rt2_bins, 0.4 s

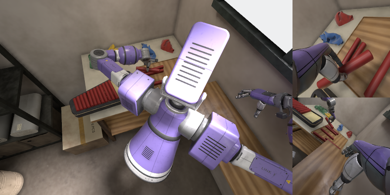R 331 -270 372, 0 0 -100, 47 88 0, 96, tips 15 -12 123, 21 106 124, 4 106 125, -13 107 122. L 410 390 128, -14 -8 -99, -87 -47 16, 11, tips 15 -29 124, 15 -65 125, 7 -45 63, -10 -43 56. Base. Camera -229 -63 1006, 41 30 -86, 60 -80 0

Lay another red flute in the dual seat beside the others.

0 128 128 128 128 128 128 0 128 128 128 128 128 128 128 128 128 128 128 128 88 147 129 121 143 78 255 128 128 128 128 128 128 128 128 128 128 128 128 128 128 128
